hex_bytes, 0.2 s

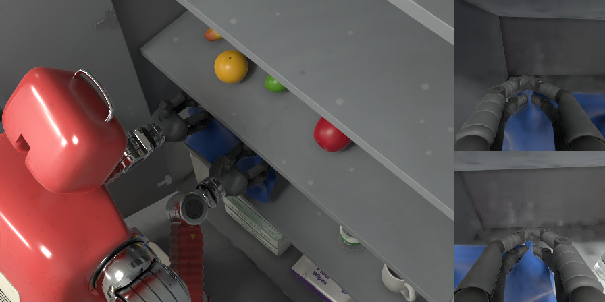R -33 1470 772, 71 21 67, 69 0 -73, 0, tips 18 -2 146, 18 7 148, -18 10 146, -18 -9 146. L -168 1469 911, 73 21 65, 67 0 -75, 0, tips 18 3 146, 18 -5 148, -18 -9 146, -18 9 146. Camera 2071, -7 88 47, 100 8 0

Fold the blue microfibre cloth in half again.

8008007FE800800800FFF8008008008008008008008008008008008008008007FE800800800FFF800800800800800800800800800800800800
